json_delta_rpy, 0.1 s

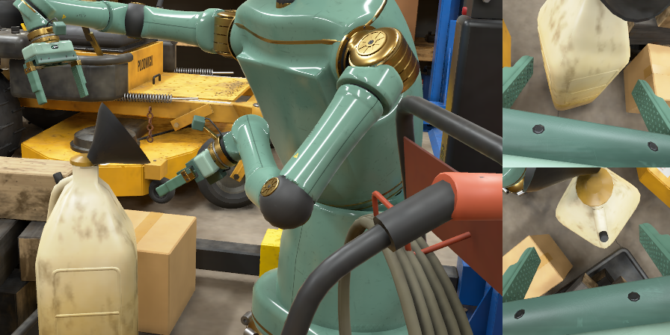R 570 -393 737, -14 39 -91, 94 35 0, 110. L 423 -136 581, 53 -63 -57, -77 -64 0, 110. Camera 1112 1127 1054, -55 -78 -29, -82 57 4

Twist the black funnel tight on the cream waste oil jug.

{"right": {"position": {"x": -0.4, "y": -0.6, "z": 0.3}}}
